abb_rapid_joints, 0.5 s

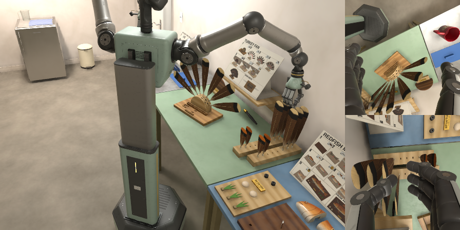R joints 14 128 -66 83 -54 34 -61, 129 -803 382, -15 -9 -98, -63 77 3, 15, tips 0 -17 145, 23 16 146, 0 16 146, -23 16 146. L joints 150 30 -128 105 -76 48 -17, 483 197 562, -1 0 -100, 99 16 -1, 126, tips 0 76 145, 23 -74 147, 0 -74 147, -23 -74 147. Torso joints 945. Base. Camera -1278 -581 1120, 80 26 -54, 31 -95 1
T_ROB_R: MoveAbsJ [14.0,127.7,-65.6,82.9,-54.0,33.5,-61.1], vmax, fine, tool0;
T_ROB_R: g_MoveTo 15.4;
T_ROB_R: Set_thumb [0.0,-17.5,145.0];
T_ROB_R: Set_index [23.0,15.6,146.2];
T_ROB_R: Set_middle [0.0,15.7,146.4];
T_ROB_R: Set_ring [-23.0,15.6,146.2];
T_ROB_L: MoveAbsJ [150.3,30.0,-128.1,105.4,-75.8,47.6,-17.1], vmax, fine, tool0;
T_ROB_L: g_MoveTo 126.1;
T_ROB_L: Set_thumb [0.0,75.7,144.9];
T_ROB_L: Set_index [23.0,-74.1,146.5];
T_ROB_L: Set_middle [0.0,-74.1,146.5];
T_ROB_L: Set_ring [-23.0,-74.1,146.5];
Set_torso [944.6];
Set_base [0.0,0.0,0.0];

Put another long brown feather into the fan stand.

T_ROB_R: MoveAbsJ [15.4,128.7,-66.8,84.2,-53.7,33.2,-61.1], vmax, fine, tool0;
T_ROB_R: g_MoveTo 15.1;
T_ROB_R: Set_thumb [0.0,-18.0,145.5];
T_ROB_R: Set_index [23.0,16.6,146.5];
T_ROB_R: Set_middle [0.0,15.3,146.2];
T_ROB_R: Set_ring [-23.0,16.6,146.5];
T_ROB_L: MoveAbsJ [151.3,31.2,-127.9,106.9,-76.0,47.5,-16.7], vmax, fine, tool0;
Set_base [39.9,-20.8,0.3];
